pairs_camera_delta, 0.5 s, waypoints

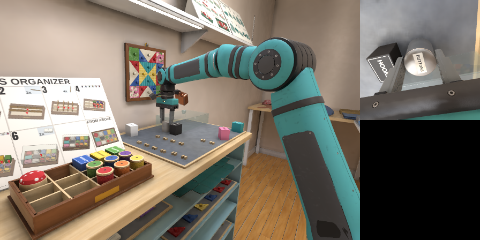R -67 9 964, -4 97 22, -79 -17 60, 50. Camera 1136, 4 -97 -22

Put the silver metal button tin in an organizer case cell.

position x=-4 y=-56 z=-42 rotation rx=+0.2 ry=-0.5 rz=+0.0 grip=-6
